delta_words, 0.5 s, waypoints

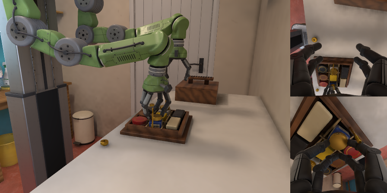R 32 259 724, -6 99 10, -88 -1 -48, 37, tips 19 -26 146, 18 27 146, -18 5 145, -18 -5 145. L 156 170 1003, 0 100 0, 96 0 -28, 79, tips 19 48 146, 18 -48 147, -18 -48 147, -18 48 146. Base. Camera 333, 0 26 97, 100 0 0

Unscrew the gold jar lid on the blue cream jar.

R down 3 near 1 close 15t499509497i500488497m500490495r500510495 L right 0 open 1t500500500i500500500m500500500 B500500500
